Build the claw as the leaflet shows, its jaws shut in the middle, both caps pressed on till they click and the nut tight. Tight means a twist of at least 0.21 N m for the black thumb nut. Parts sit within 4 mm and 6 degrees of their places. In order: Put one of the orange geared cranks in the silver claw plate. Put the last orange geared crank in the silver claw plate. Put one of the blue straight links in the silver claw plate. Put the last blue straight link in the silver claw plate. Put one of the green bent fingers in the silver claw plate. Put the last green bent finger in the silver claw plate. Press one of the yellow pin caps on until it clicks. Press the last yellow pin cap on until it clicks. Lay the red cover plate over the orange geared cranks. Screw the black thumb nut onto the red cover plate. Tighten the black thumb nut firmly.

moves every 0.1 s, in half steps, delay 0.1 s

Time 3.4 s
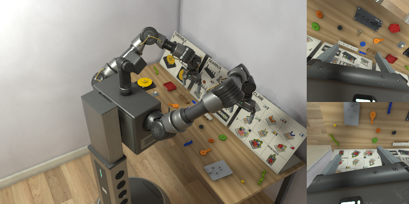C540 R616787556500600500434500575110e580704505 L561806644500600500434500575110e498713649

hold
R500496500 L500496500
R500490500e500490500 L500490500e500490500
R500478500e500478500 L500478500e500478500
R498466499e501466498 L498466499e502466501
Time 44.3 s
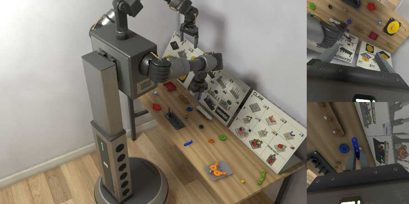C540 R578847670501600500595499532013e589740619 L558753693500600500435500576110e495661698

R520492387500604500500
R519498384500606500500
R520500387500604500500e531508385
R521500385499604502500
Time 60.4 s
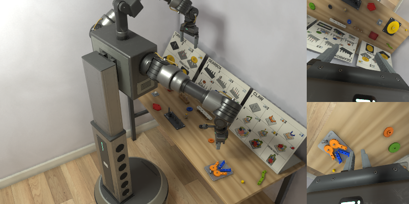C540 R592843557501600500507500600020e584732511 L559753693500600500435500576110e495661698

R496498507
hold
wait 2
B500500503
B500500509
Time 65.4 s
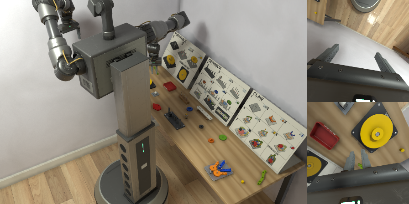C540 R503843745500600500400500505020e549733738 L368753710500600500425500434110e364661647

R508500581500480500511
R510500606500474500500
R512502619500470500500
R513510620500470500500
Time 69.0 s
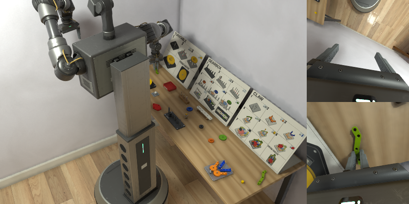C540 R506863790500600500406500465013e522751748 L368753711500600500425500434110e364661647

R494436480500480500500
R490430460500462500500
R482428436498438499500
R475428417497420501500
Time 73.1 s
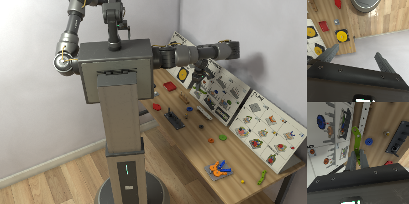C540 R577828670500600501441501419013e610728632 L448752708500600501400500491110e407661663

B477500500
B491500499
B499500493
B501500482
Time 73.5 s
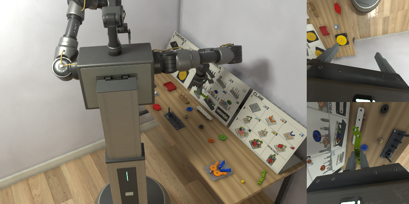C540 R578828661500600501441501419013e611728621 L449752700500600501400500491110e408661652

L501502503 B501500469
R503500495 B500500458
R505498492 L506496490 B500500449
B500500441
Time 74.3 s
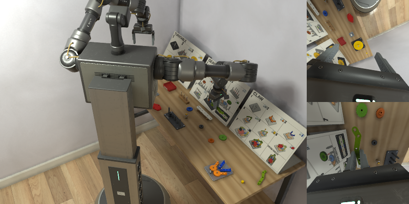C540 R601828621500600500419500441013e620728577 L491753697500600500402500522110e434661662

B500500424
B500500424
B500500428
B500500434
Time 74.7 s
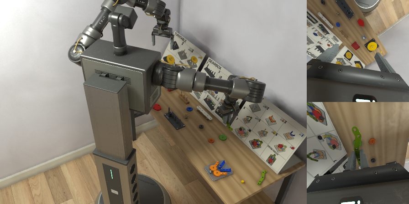C540 R610828586500600500408500462013e618728539 L521753686500600500410500544110e457661666

B500500441
B500500449
B500500458
R499498502 L498500503 B500500468
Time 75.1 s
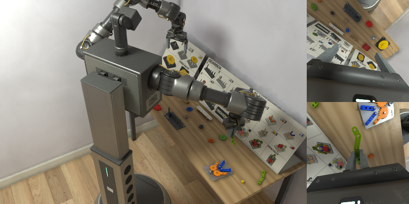C540 R611828560500600500402500478013e610728510 L540753673500600500419500559110e475661664

R500498504 B500500480
B500500492
L495500504
R498500503
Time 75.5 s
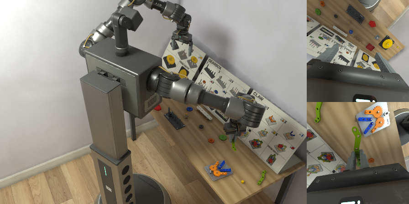C540 R611828552500600500401500483013e606728500 L546753669500600500422500563110e482661663

R499500502
hold
hold
R497506498500490500500
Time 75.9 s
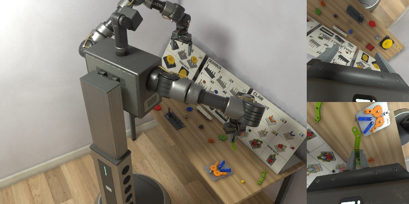C540 R611828553500600500401500483013e606728500 L545753670500600500422500563110e482661663

R492512495500476500500
R485526490500454500500
R478536486500434500500
R472548480500414500500
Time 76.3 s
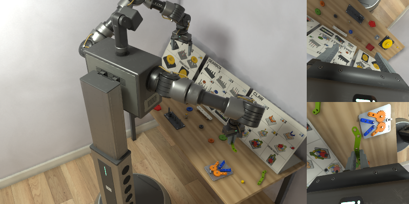C540 R609832551500600500408500461013e606729500 L545753670500600500422500563110e482661663

R467554477500404500500
R466558476500398500500
R466556476500398500500
R469554478502404501500
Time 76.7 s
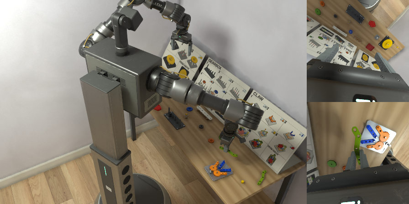C540 R603841548500600500445500417013e605733500 L545753670500600500422500563110e482661663

R472552480502416501500e500516507
R481544485500438500500
R489536491501460498500
R494524494500480500500
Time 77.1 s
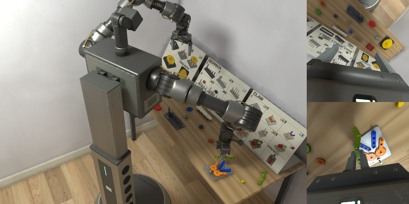C540 R598853543500600500503500400013e605737502 L545753670500600500422500563110e481661663

R498514499500492500500
hold
hold
hold
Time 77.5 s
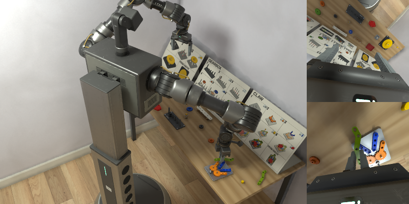C540 R597856543500600500509500400013e605739503 L545753670500600500422500563110e481661663

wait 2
R499502497500498500500
R498508496500496500500
R498512496
R498514499
R500510500
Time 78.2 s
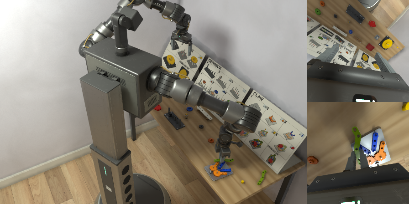C540 R597857542500600500511500401013e605739503 L545753670500600500422500563110e481661663

hold
R500500500
hold
hold
R501500498500504500500
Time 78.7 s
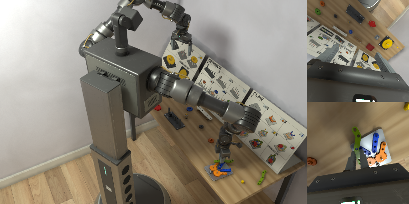C540 R597858542500600500511500401013e605740503 L545753670500600500422500563110e481661663

R503500499500508500500
R503502499
R502506501
R500506500
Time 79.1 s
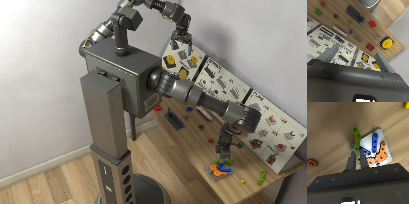C540 R597859542500600500508500400013e605740503 L545753670500600500422500563110e481661663

hold
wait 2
R500500500
R500502500
R500504500
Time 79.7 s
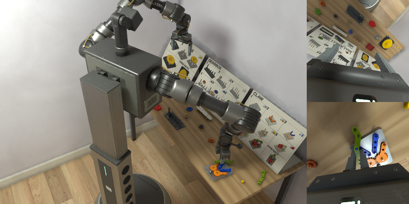C540 R598860542500600500508500400013e605741504 L545753670500600500422500563110e481661663

R500506500
R500508500
R499508502500500500515
R499504502500500500509
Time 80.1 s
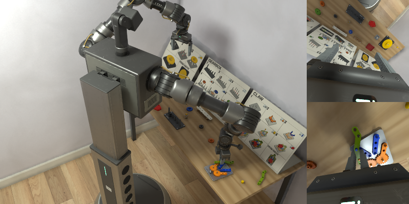C540 R598861542500600500508500400013e605742504 L545753670500600500422500563110e481661663

hold
hold
hold
hold
R500492500
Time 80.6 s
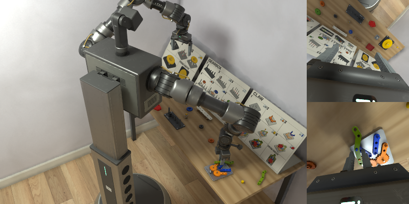C540 R598861542500600500508500400022e605742504 L545753670500600500422500563110e481661663

R501480498
R502462497500498500500
R509448494500496500503
R526438486500488500500
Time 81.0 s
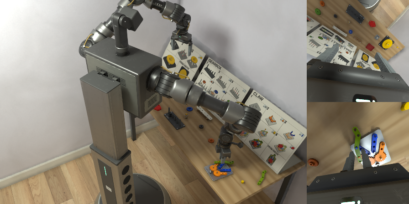C540 R598856542500600500508500400022e605739502 L545753670500600500422500563110e481661663

R548438474500478500504
R575450458500464500500
R597466445500456500500
R614480437500450500500
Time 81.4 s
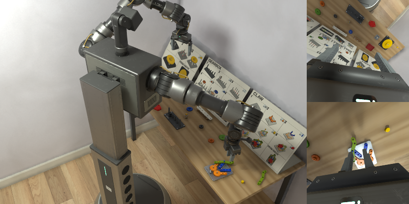C540 R607846537500600500523500403029e603731494 L545753670500600500422500563110e481661663

R618494435500446500500
R620506435500446500500
R614518437500448500505
R597534445500456500500
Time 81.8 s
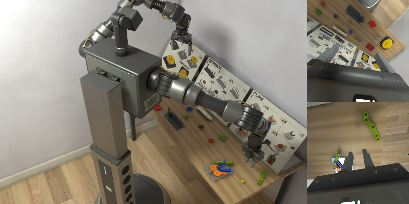C540 R633844522499600500560501420029e602729492 L545753670500600500422500563110e481661663

R577546457499464497500e520538553
R549548472499476497497
R527542487499486497500
R508532495
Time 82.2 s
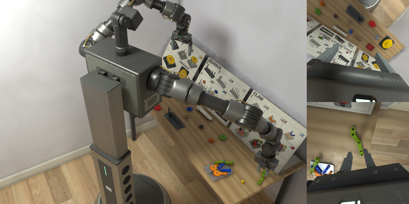C540 R647853514499600501576501435034e606736502 L545753670500600500422500563110e482660663

R500518500
R500508500
hold
hold
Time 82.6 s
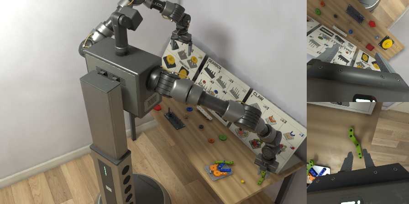C540 R648856514500600500577500436031e606740505 L545753670500600500422500563110e482660663

hold
R498510499
R498520496
R499530497
R501536498500502500500
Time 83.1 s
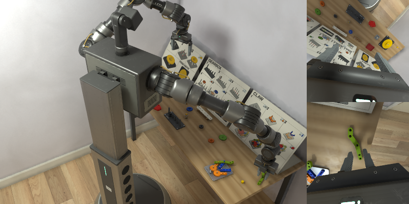C540 R648859513500600500577500436031e606741506 L545753670500600500422500563110e482660663

R498532499
R498522499
R500510500
hold
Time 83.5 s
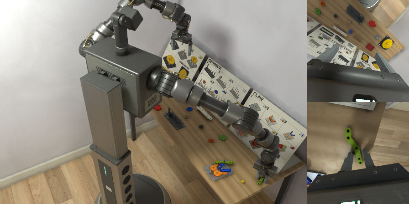C540 R648865513500600500576500435031e606747509 L545753670500600500422500563110e482660663

hold
R500500500500500500469
hold
hold
hold
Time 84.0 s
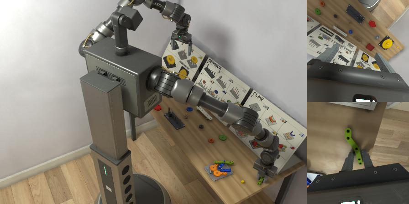C540 R648865513500600500576500435020e605748510 L545753670500600500422500563110e482660663

hold
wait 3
R498490499
R498480499
R500464500
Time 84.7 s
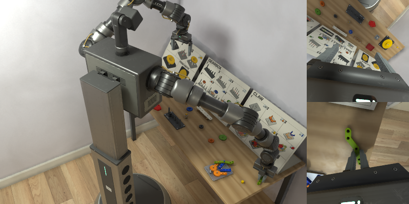C540 R648865513500600500576500435013e606747509 L545753670500600500422500563110e482660663

R498450503
R488436504
R477430507500502500500
R454436513500506500500
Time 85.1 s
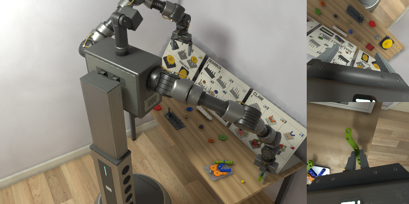C540 R647855514500600500576500435013e606739504 L545753670500600500422500563110e482660663

R429448519499508502500
R405464527501510503500
R390478531501512503500
R381498533502512501500
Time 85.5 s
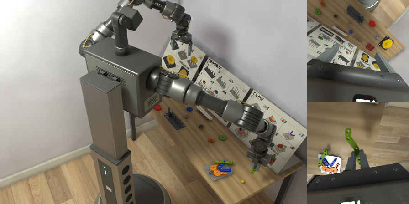C540 R634844517500600500573499431013e602728492 L545753670500600500422500563110e482660663

R381514533500512500500
R399532528500512500500
R421542523502510501500
R448546514
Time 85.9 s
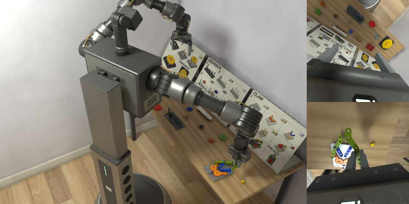C540 R614845523501600500567499426013e600727488 L545753670500600500422500563110e482660663

R471542508
R488528504500502500500
R494514501
R500506500500500500500
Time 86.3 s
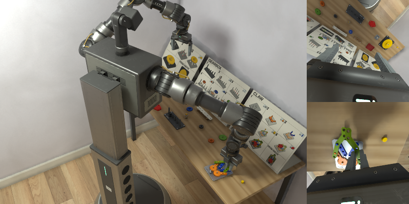C540 R604855526500600500565500424013e601732492 L545753670500600500422500563110e482660663

hold
hold
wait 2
R500502500500498500500
R500506500500496500500
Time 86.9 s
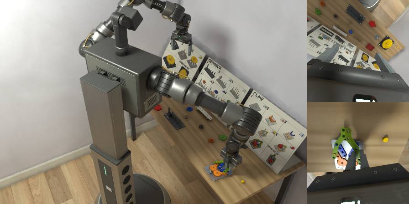C540 R604856526500600500565500424013e601733492 L545753670500600500422500563110e482660663

R498510499500496500500
R498514499
hold
hold
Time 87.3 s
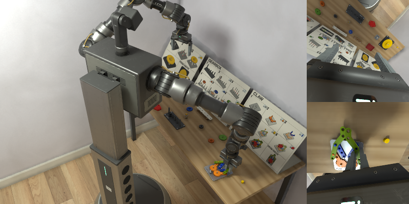C540 R604858525500600500566500425013e602734493 L545753670500600500422500563110e482660663

hold
R500500500500502500500
R501500498500504500500
R501504498
R500506500
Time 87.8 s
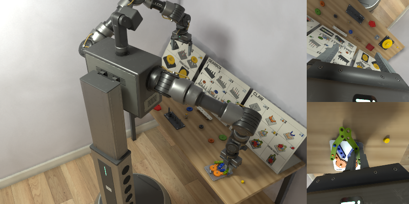C540 R604858525500600500565500424013e602734493 L545753670500600500422500563110e482660663

R500506500
hold
hold
R497502501
R496502502
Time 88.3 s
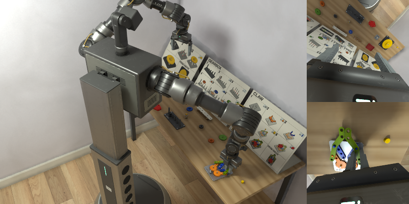C540 R604859525500600500565500424013e602735494 L545753670500600500422500563110e482660663

R496502500
R498500496
R500498493
R503498495
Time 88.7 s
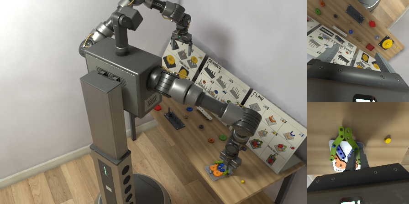C540 R604859525500600500565500424013e602735494 L545753670500600500422500563110e482660663

R504500500
R506500506
R503500507
R500500507
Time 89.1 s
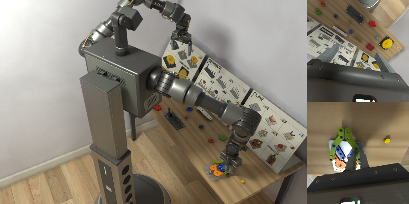C540 R604859525500600500565500424013e602735494 L545753670500600500422500563110e482660663

R498502503
R497502498
hold
hold
